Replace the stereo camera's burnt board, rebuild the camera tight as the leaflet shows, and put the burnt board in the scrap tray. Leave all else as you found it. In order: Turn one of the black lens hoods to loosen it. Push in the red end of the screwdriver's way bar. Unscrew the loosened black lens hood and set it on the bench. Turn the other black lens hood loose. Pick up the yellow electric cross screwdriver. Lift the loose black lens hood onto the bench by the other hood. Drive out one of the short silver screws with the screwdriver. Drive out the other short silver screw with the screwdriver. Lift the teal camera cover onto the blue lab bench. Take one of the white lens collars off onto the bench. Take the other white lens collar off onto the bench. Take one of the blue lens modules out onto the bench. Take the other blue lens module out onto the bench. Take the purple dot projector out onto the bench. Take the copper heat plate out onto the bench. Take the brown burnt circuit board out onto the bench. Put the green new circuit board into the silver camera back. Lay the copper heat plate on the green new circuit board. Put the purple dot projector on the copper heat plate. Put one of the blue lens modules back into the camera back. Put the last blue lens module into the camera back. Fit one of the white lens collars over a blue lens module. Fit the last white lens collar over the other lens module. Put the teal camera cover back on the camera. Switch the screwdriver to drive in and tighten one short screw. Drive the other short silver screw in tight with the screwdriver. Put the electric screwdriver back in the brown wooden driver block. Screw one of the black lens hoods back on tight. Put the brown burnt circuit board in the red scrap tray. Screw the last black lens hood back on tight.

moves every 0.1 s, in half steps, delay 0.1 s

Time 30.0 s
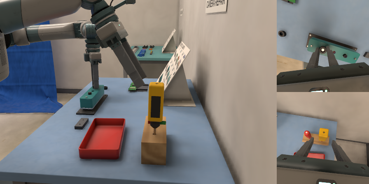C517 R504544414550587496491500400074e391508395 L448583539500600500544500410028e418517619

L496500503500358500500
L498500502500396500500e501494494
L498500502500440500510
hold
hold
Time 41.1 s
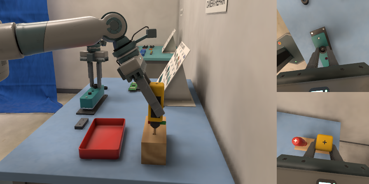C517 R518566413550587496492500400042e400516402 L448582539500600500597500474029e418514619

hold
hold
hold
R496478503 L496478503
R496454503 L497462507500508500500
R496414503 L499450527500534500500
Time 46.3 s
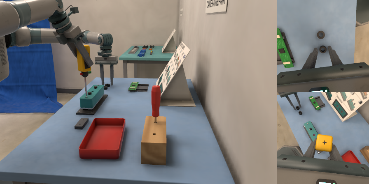C517 R447549505535586538573500432042e396507400 L454597606500600500400500510044e394528668

L498470500
hold
hold
hold
hold
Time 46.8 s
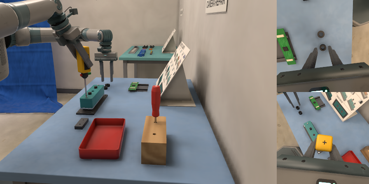C517 R447549505536585538573500432042e396507400 L454593606500600500400500510044e394527667

hold
hold
hold
hold
hold
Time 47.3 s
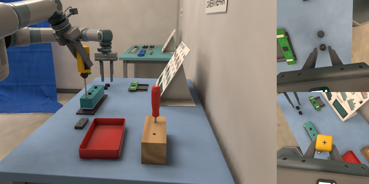C517 R447549505536585538573500432042e396507400 L454593606500600500400500510044e394527667

R500510500
hold
hold
hold
hold
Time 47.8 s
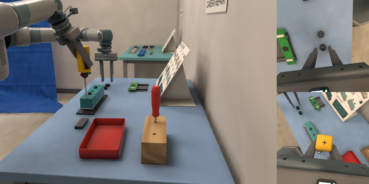C517 R447549505536585538573500432042e396507400 L454593606500600500400500510044e394527667

hold
hold
R498512502
hold
hold
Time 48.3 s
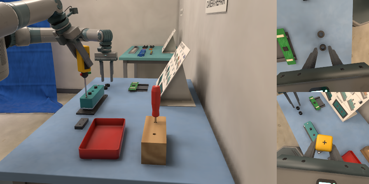C517 R447549505536585538573500432042e396507400 L454593606500600500400500510044e394527667

hold
R500512500
hold
hold
hold
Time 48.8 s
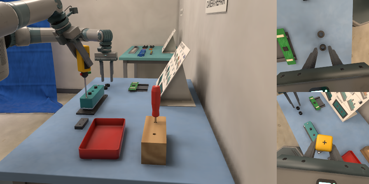C517 R447548505536585538573500432042e396507400 L454593606500600500400500510044e394527667

hold
R498512500
hold
hold
hold
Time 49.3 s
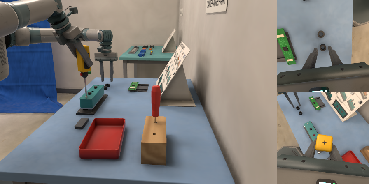C517 R447548505536585538573500432042e396507400 L454593606500600500400500510044e394527667

hold
hold
hold
hold
hold
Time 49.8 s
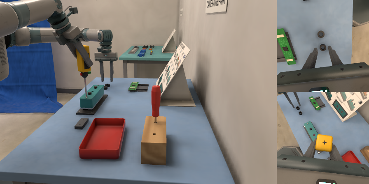C517 R447548505536585538573500432042e396507400 L454593606500600500400500510044e394527667

hold
hold
hold
hold
hold
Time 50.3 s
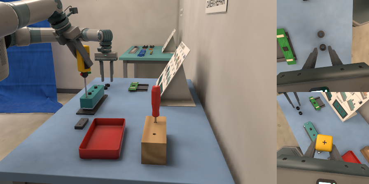C517 R447548505536585538573500432042e396507400 L454593606500600500400500510044e394527667

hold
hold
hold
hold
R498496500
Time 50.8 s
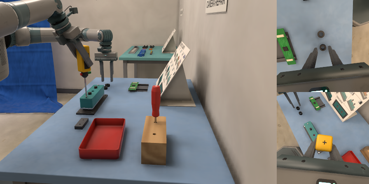C517 R447548505536585538573500432042e396507400 L454593606500600500400500510044e394527667

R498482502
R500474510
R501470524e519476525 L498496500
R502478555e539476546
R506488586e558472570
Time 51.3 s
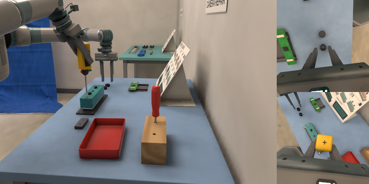C517 R447546507535585538573500432042e397506401 L454593606500600500400500510044e394527667

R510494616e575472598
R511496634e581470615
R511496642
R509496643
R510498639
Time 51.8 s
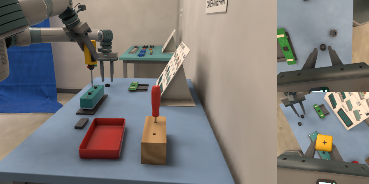C517 R450545530535586537573500432042e411499420 L454593606500600500400500510044e394527667

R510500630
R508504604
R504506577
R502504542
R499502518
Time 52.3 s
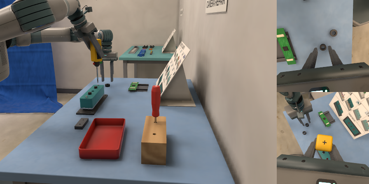C517 R452546553535586537573500432042e422497442 L454593606500600500400500510044e394527667

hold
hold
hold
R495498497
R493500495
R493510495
